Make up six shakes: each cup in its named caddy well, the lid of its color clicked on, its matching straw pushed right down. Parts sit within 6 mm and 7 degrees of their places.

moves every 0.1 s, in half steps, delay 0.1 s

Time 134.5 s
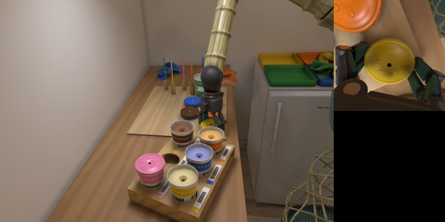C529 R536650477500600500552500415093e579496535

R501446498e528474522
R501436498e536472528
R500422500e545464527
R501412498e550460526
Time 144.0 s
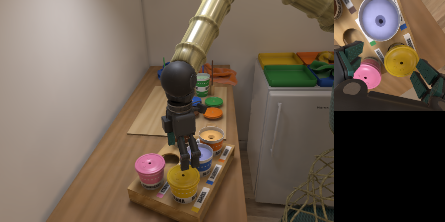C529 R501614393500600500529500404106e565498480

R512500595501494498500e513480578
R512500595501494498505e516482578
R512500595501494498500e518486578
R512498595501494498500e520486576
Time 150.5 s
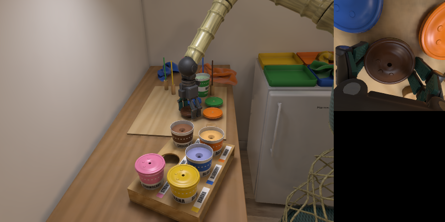C529 R515651511500600500552500415093e588514563

R500446497
R500434497e528470509
R500420500e536466513
R499410502e537460511
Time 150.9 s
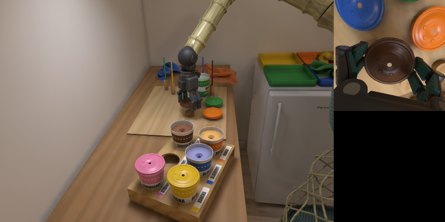C529 R515636511500600500552500415093e594506565

R496404495e536458505
R497404488e532458497
R495410474501502498500e523458487
R492416455500506500500e508460476
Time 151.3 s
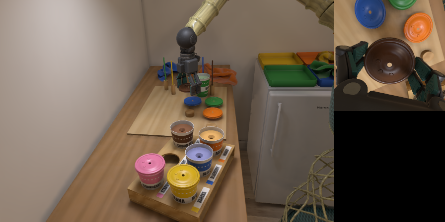C529 R514615508500600500552500414093e601496564

R489442433500508500500e489466459
R485466412500510500500e470474444
R484486404501512498500e459482435
R482496402500512500500e456486433
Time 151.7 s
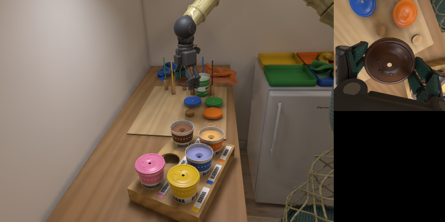C529 R511607491500600501545500411093e596490553

R484500404499512502500e456490433
R485500402497512500500e457490431
R483500401500510500500e458494427
R482500400500510500500e459496425
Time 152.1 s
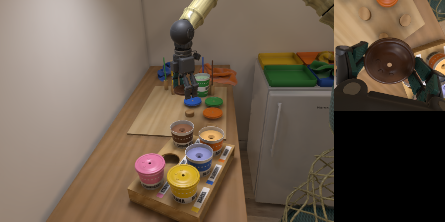C529 R508607470500600501537500407093e586488537

R485500402499512502500e464498429
R484500409499512502500
R486504421499510502500
R486506431500508500500
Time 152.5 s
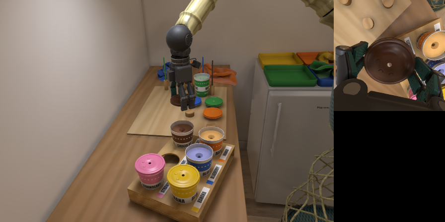C529 R504607450500600501529501404093e579487521

R490512447500506500500e478512460
R494518462e481514475
R498520480497502500500
R499514492
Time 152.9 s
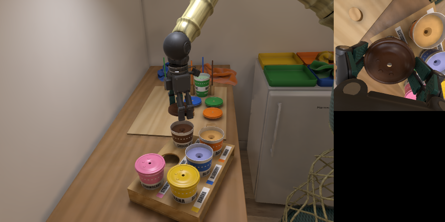C529 R502611441500600500526500403093e574490514

R500506497
hold
hold
R500504500
R500508500
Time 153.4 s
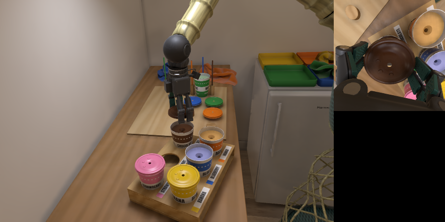C529 R502612441500600500526500403093e574490514

R500514500
R500520500
R500528500
R500532500
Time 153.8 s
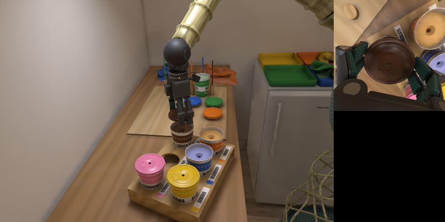C529 R502615441500600500526500403093e573492513

R501536498
R501534498
R500528500e490516497
R500522500e492514501
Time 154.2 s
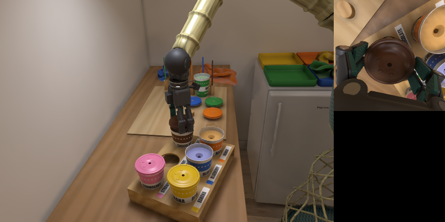C529 R502623441500600500526500403093e570495511

R500516500e494508498
R500508500e497504498
R501502498e500502500
hold
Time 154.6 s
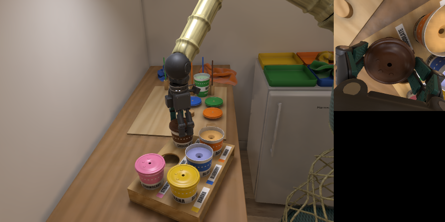C529 R502626441500600500526500403093e569497511

R500500500
hold
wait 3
R500504500
R500506500
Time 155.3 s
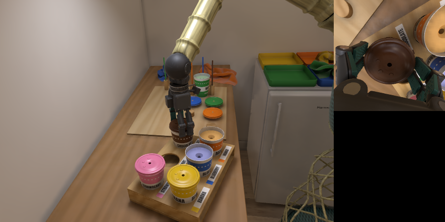C529 R502626441500600500526500403093e569497511

R500506500
R501506498
R501506498
R500506500
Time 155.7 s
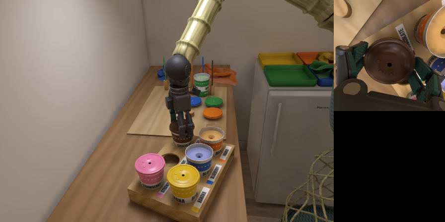C529 R502628441500600500526500403093e568498511

R500506500
R500506500
R500508500
R500510500
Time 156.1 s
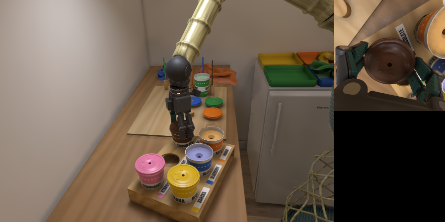C529 R502628441500600500525500403093e568498510

R500512500
R500500500
hold
hold
hold
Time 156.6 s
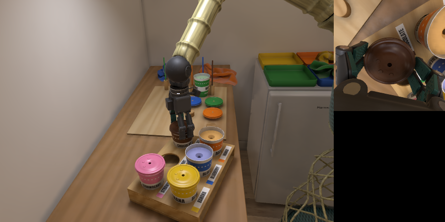C529 R502628441500600500526500403093e568498510

hold
hold
R500498500
R500494500
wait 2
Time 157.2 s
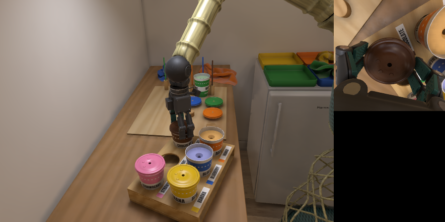C529 R502628441500600500526500403093e568498510

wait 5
R500500500
R500502500
R500502500
R500500500500500500514
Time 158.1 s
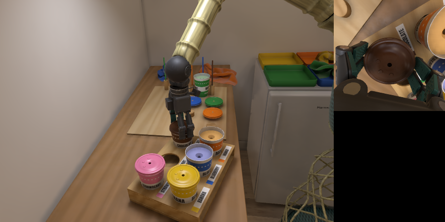C529 R502628441500600500526500403093e568498510

R500500500500500500513
hold
hold
hold
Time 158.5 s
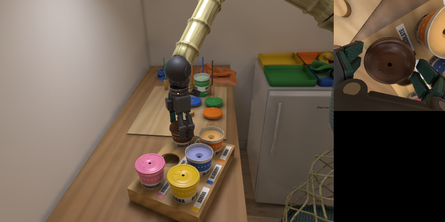C529 R502628441500600500526500403106e568498510

hold
R500494500
R500486500
R501476498
R503466500
R508456509
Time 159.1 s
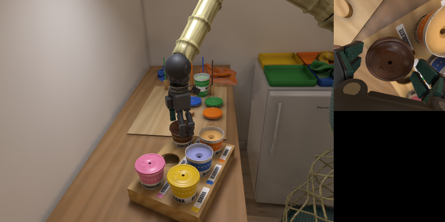C529 R502625441500600500526500403106e570495511

R516452522500498500500e527472531
R527456544500494500500e533472549
R538470562500492500504e540474559
R544484574500490500500e544478567
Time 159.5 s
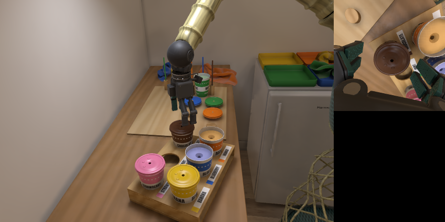C529 R507615448500600500528500404106e578488520

R547494580501488498500e542484570
R549498581501490498500e543488572
R549502581501490498500e546490571
R549500581501490498500e550492569
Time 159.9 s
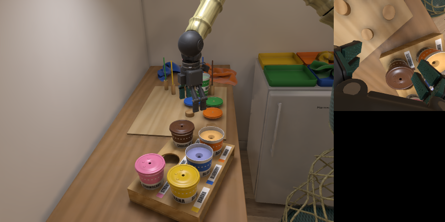C529 R516614463499600500535500406110e585486532

R549498581501490498500e553492569
R550498582501490498500e556496569
R549498581500490500500e558496568
R548500578500490500500e558500565
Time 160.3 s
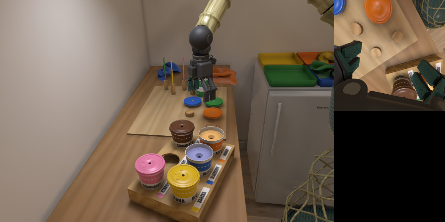C529 R528614483500600500543500410110e600484551

R548500578501488498500e558504565
R547510577501490498500e556510561
R544522574501490498500e548514555
R531548552e517522533
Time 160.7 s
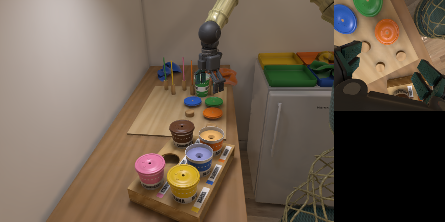C529 R538615500499600499550500414110e613487566

R516568525e483526509
R505572506e464526495
R498562499502498501500e462522491
R501550498e467520490
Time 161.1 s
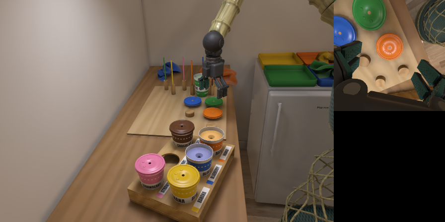C529 R542629505500600500552500415110e607492566

R501540498500500500500
R500528500
R500516500
R501506498
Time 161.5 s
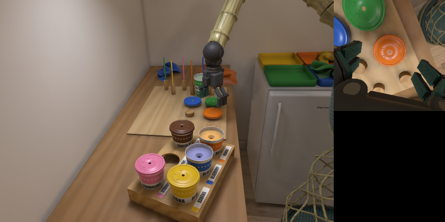C529 R542637505500600500553500415110e603495565

hold
hold
R498504499
R500508500
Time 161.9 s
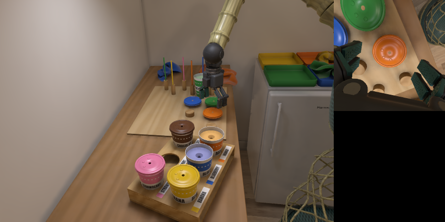C529 R542638505500600500553500415110e603495565

R500514500
R501520498
R501530498e482516497
R500538500e478522496
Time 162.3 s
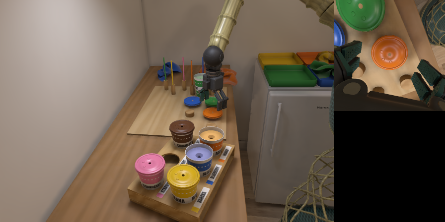C529 R542643505500600500553500415110e600497564

R500540500e476522494
R498538499e478520493
R501532498e481518492
R501524498e485512493
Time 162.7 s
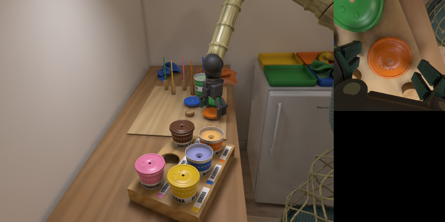C529 R542651505500600500552500415110e595502563

R500516500e490508497
R500510500
R500504500
hold
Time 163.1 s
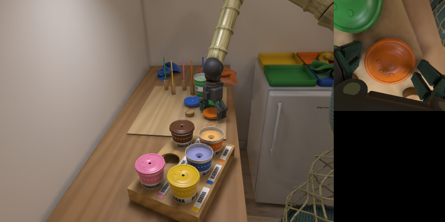C529 R542654505500600500553500415110e593503562

hold
R500500500500500500476
hold
hold
hold
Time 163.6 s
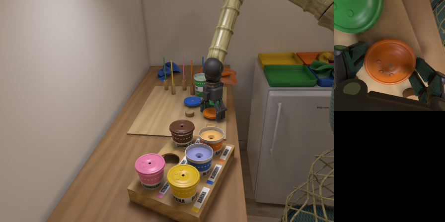C529 R542654505500600500553500415093e593503562

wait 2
R501492498500500500490
R501486498
R501474498
R500462500
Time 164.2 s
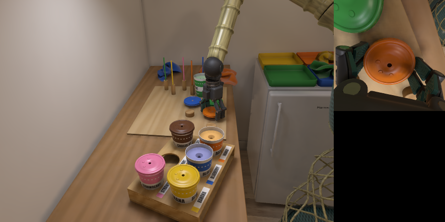C529 R542652505500600500553500415093e594502562

R500448500e531476512
R501436498e537472514
R501422498e546466513
R500412497e550462514
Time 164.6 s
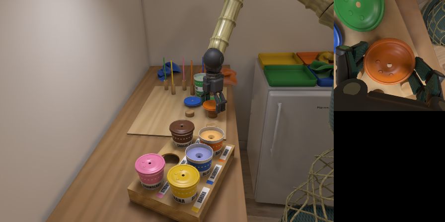C529 R542641505500600500553500415093e601497564

R499406494e551462512
R497404490e549462505
R496410476501502498500e536464493
R492416458501506498500e520464480
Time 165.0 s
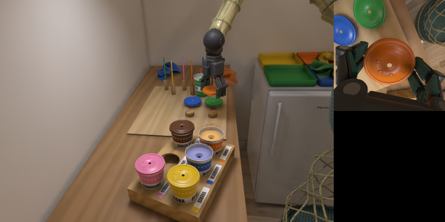C529 R542619504499600500552500415093e614486566

R488438437500508500500e492466461
R485460418500508500500e469470445
R481482407500508500500e453476433
R481496404498510499500e447484428
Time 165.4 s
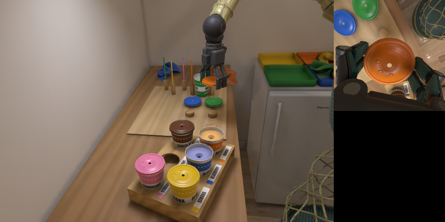C529 R539607489500600501547501412093e609479554

R482502402498510499500e448488427
R484502404499510502500e451490426
R481502404499512502500e452492425
R482500402499510502500e455494424
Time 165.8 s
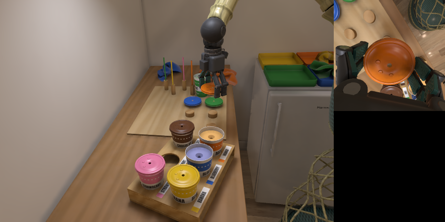C529 R535607468500600501540501408093e597476537

R480500401497510500500e457496421
R483500401498510499500e460498421
R484500404500510500500e463500423
R484500409499510502500e468502427
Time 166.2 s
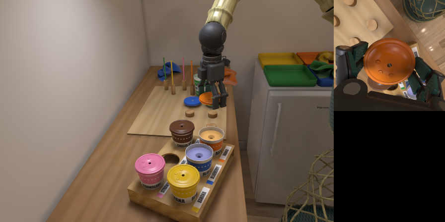C529 R531607447501600501533500406093e588476519

R486502421499508502500e473504436
R487508435499506502500
R492516448497506500500
R494518462
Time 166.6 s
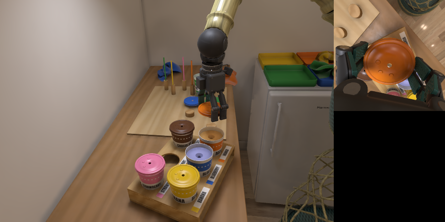C529 R528608430500600500527500404093e583477507

R498516480500502500500
R498512493
R498508499
hold
